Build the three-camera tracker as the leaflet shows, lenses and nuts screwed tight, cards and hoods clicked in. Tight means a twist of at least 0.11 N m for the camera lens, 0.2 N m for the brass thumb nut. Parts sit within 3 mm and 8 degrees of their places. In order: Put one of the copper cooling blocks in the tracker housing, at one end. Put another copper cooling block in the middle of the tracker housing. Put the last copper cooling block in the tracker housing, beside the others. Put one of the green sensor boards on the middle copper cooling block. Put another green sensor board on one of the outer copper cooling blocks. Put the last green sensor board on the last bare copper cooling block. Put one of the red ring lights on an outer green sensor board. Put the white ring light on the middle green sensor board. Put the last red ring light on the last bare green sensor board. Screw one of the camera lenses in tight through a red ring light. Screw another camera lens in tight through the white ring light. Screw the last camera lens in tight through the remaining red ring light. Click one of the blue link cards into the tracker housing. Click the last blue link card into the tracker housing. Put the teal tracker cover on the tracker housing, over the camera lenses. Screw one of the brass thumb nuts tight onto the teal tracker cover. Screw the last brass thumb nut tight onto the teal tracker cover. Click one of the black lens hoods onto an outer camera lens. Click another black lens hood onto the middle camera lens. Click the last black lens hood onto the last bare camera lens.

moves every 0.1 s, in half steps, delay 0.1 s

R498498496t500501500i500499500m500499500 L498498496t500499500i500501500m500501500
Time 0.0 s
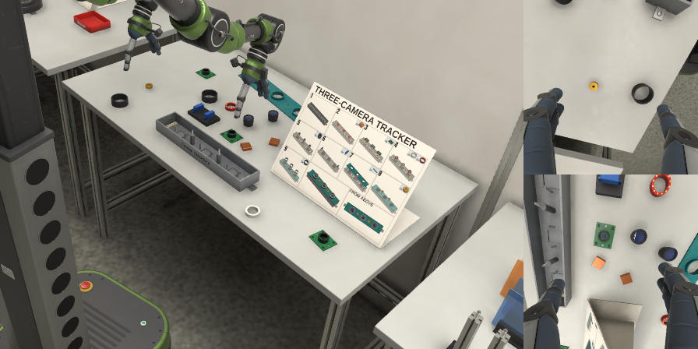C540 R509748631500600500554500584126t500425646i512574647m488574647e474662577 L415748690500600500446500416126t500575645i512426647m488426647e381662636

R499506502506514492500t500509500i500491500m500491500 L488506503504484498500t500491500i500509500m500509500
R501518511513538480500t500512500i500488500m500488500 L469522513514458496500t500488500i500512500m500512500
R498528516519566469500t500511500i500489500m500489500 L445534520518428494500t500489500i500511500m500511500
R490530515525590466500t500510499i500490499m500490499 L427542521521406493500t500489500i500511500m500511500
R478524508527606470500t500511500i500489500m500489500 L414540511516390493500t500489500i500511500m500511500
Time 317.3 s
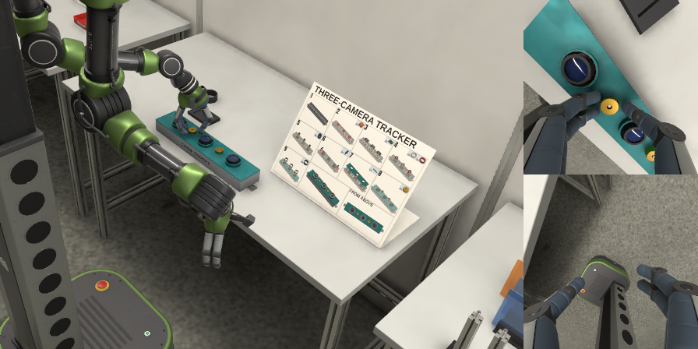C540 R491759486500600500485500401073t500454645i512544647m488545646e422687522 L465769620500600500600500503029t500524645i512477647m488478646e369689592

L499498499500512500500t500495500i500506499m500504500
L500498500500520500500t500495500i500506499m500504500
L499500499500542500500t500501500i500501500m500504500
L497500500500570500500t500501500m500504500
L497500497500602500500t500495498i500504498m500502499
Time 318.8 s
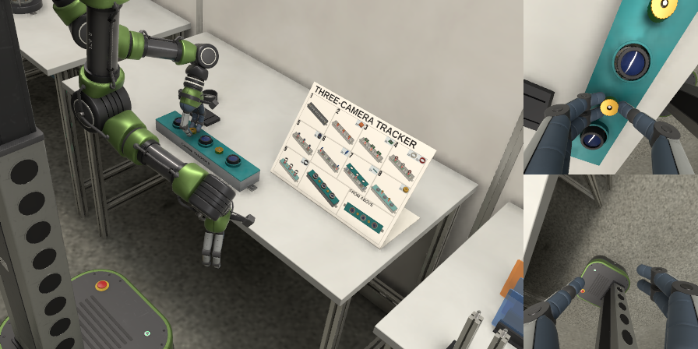C540 R491759486500600500485500401073t500454645i512544647m488545646e422687522 L464769620502600501448502415016t500517645i512484646m488484646e398680604

L499496501501650504500
L499496501501650504500
L500496500503650503500
L500496500503650503500
L500496500503652500500
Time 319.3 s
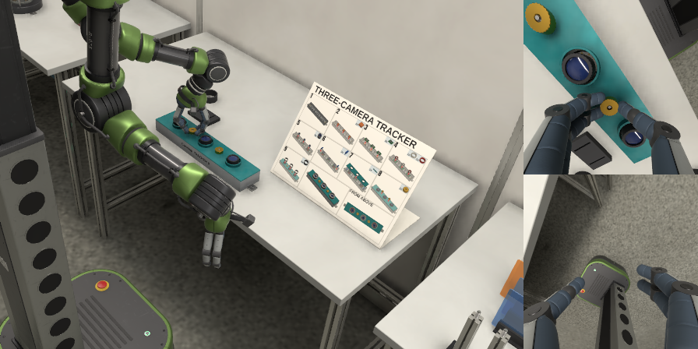C540 R491759486500600500485500401073t500454645i512544647m488545646e422687522 L464769621501600499400501504016t500517645i512484646m488484646e406676601

L500496500503652500500
L500496500503652500500
L500496500504652501500
L501496499504652499500
L501496499504652499500
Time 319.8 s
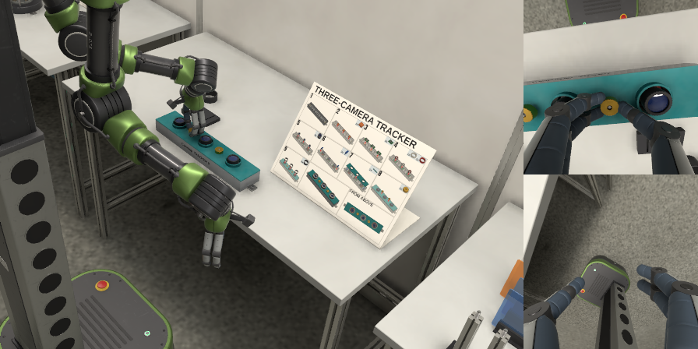C540 R491759486500600500485500401073t500454645i512544647m488545646e422687522 L464769621500600498455502589016t500517645i512484646m488484646e394682594

L500496497503650497500
L500496497503648497500
L499496499504644496500
L499496499503630494500
L499496499503610494500
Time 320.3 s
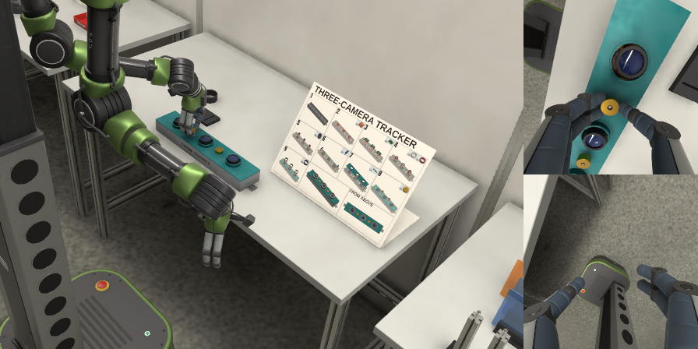C540 R491759486500600500485500401073t500454645i512544647m488545646e422687522 L465769621498600498547502588016t500518645i512485646m488485646e376688591

L499496499503574494500
hold
hold
hold
hold
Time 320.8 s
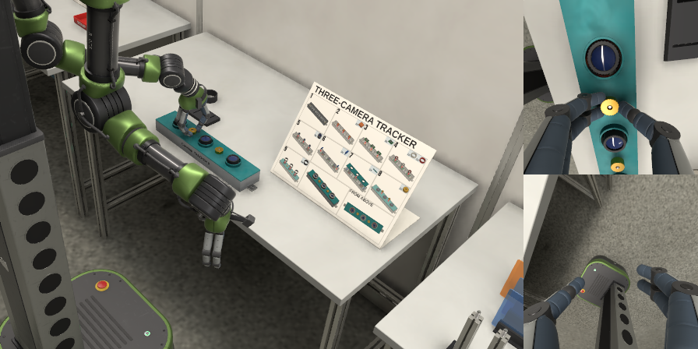C540 R491759486500600500485500401073t500454645i512544647m488545646e422687522 L465769621500600500584500555016t500517645i512484646m488485646e370689591

Lt500484494i500512496m500510496
Lt500491497i500506498m500505498
L499496499500494500500t500499500i500501500m500501500
L499496499500478500500t500501500i500499500m500499500
L497498500500450500500t500502500i500498500m500498500
L497498500500418500500t500503500i500496500m500496500
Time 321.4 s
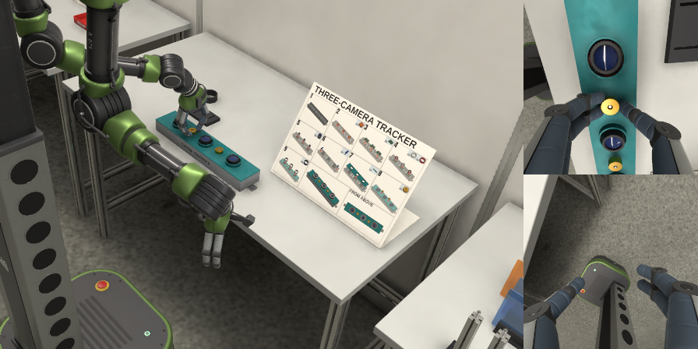C540 R491759486500600500485500401073t500454645i512544647m488545646e422687522 L465769620500600500580500560020t500520646i512483647m488483646e370688591

L499498501500388500500t500503500i500496500
L499498501501366499500t500502499m500497500
L499498501503354500500
L499496501503350500500i500498500m500498500
L499496501503350500500t500501500m500498500
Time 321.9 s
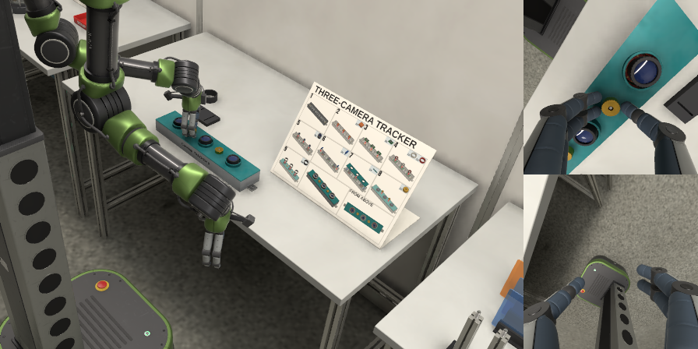C540 R491759486500600500485500401073t500454645i512544647m488545646e422687522 L464769620500600499508501600027t500523645i512479647m488479646e380687591

L499496501501350501500
L497496500500350503500t500501501i500499500
L496496499500348503500
L496496499500348503500
L496498499497348503500
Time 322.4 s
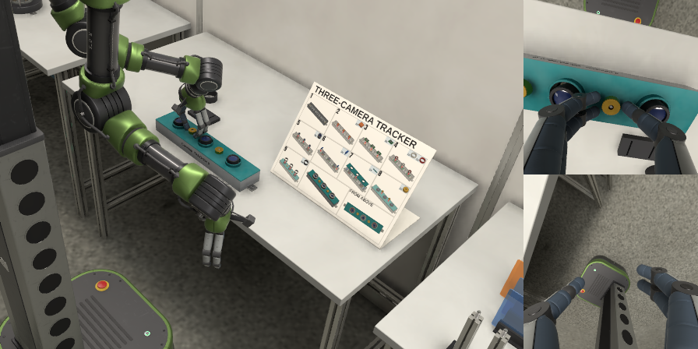C540 R491759486500600500485500401073t500454645i512544647m488545646e422687522 L465769621502600501416501555030t500524646i512477647m488478646e398681595

L496498499496350501500
L496498499496350501500
L496496499497350500500
L497496497497348500500
L497498497497348500500
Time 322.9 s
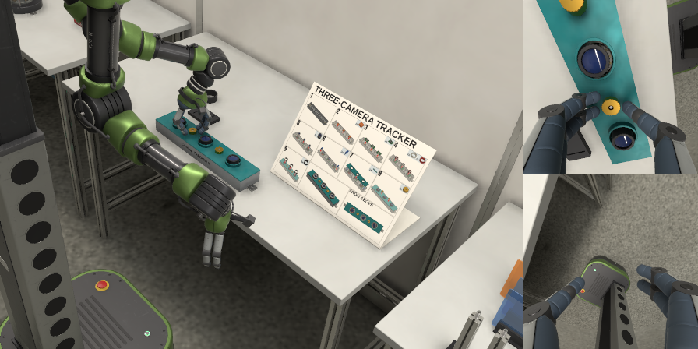C540 R491759486500600500485500401073t500454645i512544647m488545646e422687522 L465769621501600502412501453030t500524646i512477647m488478646e406676603

L497498497496348499500
L497498497496348499500
L499498499497348497500
L499498499497348497500
L499498499499348496500
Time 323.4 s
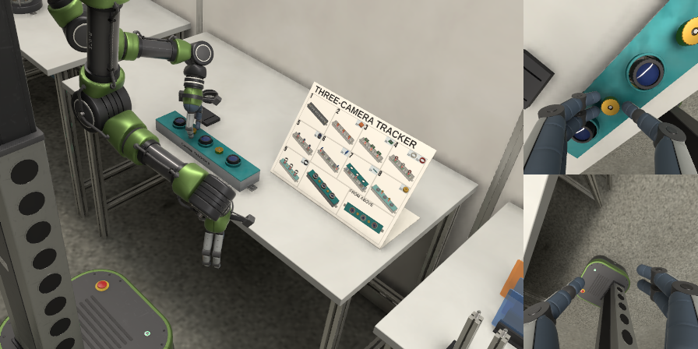C540 R491759486500600500485500401073t500454645i512544647m488545646e422687522 L464769620499600501489501401030t500524646i512477647m488478646e394681604

L500498497499348496500
L501498499499350496500
L501498499499352496500
L500496500501360496500
L500496500501378496500
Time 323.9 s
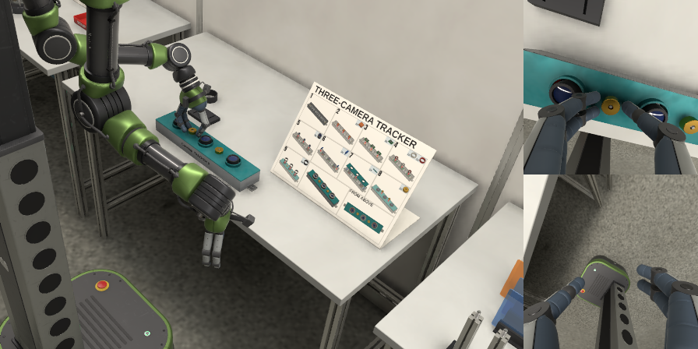C540 R490759486500600500485500401073t500454645i512544647m488545646e422687522 L464769620498600500587502451030t500524646i512477647m488478646e376687596

L503496500503404494500
L503498500503442494500
L501498499501472496500
hold
hold
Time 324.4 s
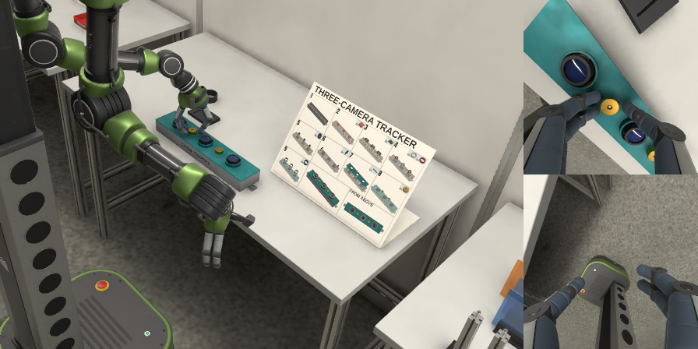C540 R491759486500600500485500401073t500454645i512544647m488545646e422687522 L465769621500600500600500502030t500524646i512477647m488478646e370688592

hold
L499498499500502500500t500497500i500503500m500502500
L499498499500504500500t500495500i500505500m500504500
L499498499500510500500t500494500i500505500m500504500
L499500499500520500500t500494500i500505500m500504500
L497500500500544500500t500494500i500505500m500504500
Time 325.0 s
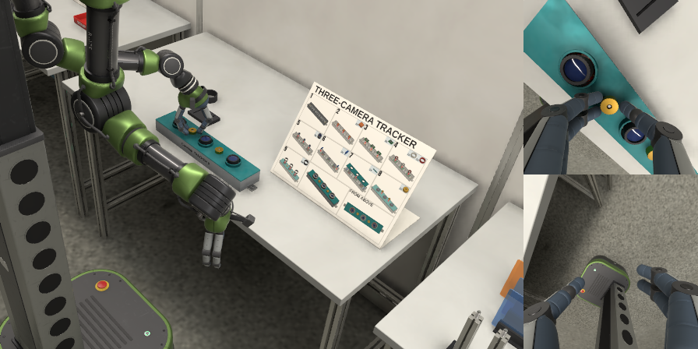C540 R491759486500600500485500401073t500454645i512544647m488545646e422687522 L465769620500600500600500500022t500520646i512481647m488481646e370688592

L497500500500570500500t500499500i500501500m500504501
L496500499500602500500t500498499i500502499m500499500
L497500497500626500500t500491496i500506497m500504498
L499500499499642499500t500483493i500511496m500509496
L499500499499648499500t500479491i500514495m500513495
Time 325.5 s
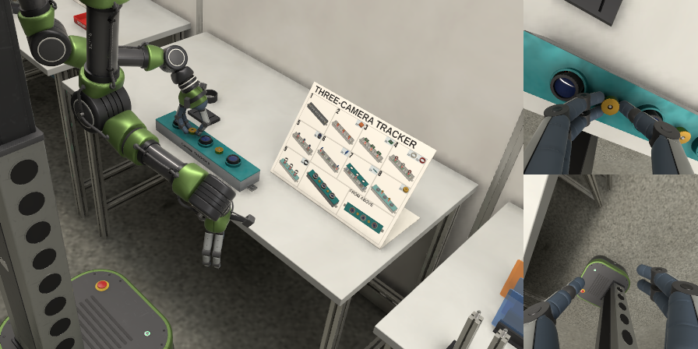C540 R491759486500600500485500401073t500454645i512544647m488545646e422687522 L465769620499600501586501450019t500519646i512483646m488483646e375688595

L496498499497650500500
L496498499497650500500
L497498500499650501500
L497496500499650501500
L496496501500650503500
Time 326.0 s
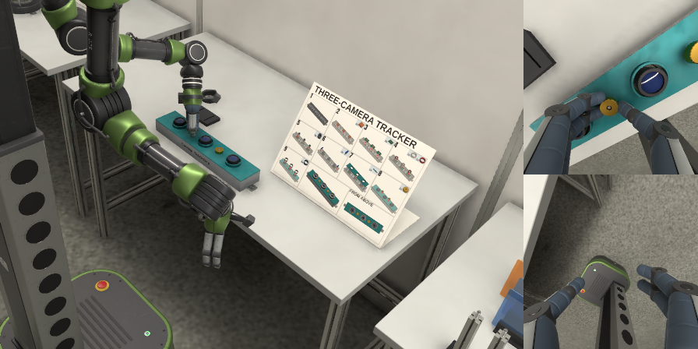C540 R491759486500600500485500401073t500454645i512544647m488545646e422687522 L465769620501600501509501400016t500517645i512484646m488484646e391683603

L497496503500650503500
L497498503501650504500
L499496501501650504500
L499496501501650504500
L500496503501650501500
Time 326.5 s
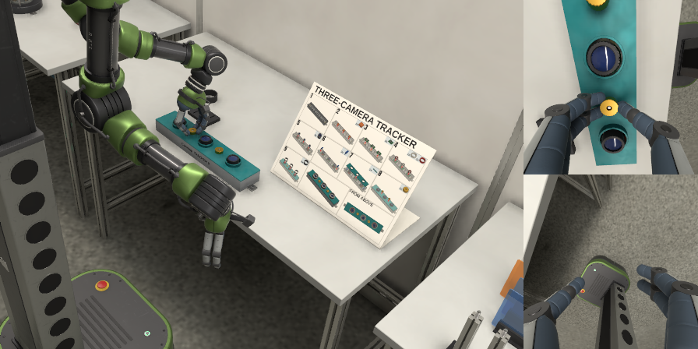C540 R491759486500600500485500401073t500454645i512544647m488545646e422687522 L464769620502600500417501444016t500517645i512484646m488484646e405676603

L500498503501650501500
L501498501503652500500
L501498501504652501500
L501498501504652499500
L503498500504652499500
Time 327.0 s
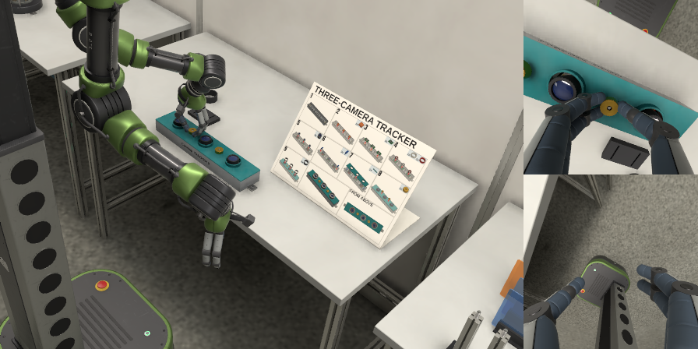C540 R490759486500600500485500401073t500454645i512544647m488545646e422687522 L464769621500600498416501554016t500517645i512485646m488484646e401679596

L501498499504652499500
L501498499504652499500
L501498499503652497500
L501498499503650497500
L501498496503644497500
